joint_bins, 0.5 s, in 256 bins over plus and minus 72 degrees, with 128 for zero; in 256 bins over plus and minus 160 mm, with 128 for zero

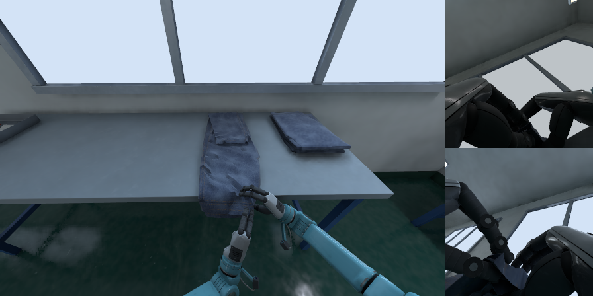R joints 24 29 -37 77 -13 60 49, 477 -77 14, 37 91 -21, 9 19 98, 32, tips 15 23 124, 21 70 125, 4 70 125. L joints 17 0 -64 66 37 70 -39, 424 -90 3, 93 -37 2, 2 0 -100, 2, tips 15 -36 125, 22 -53 126, 4 -52 126. Torso joints 227. Base. Head 0 40. Camera 187 0 490, 77 0 -64, 0 -100 0

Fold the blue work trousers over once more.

128 128 128 128 128 128 128 83 128 128 128 128 128 128 128 128 128 128 129 129 132 129 125 127 0 131 105 118 126 143 121 129 136 124 128 128 128 128 128 128
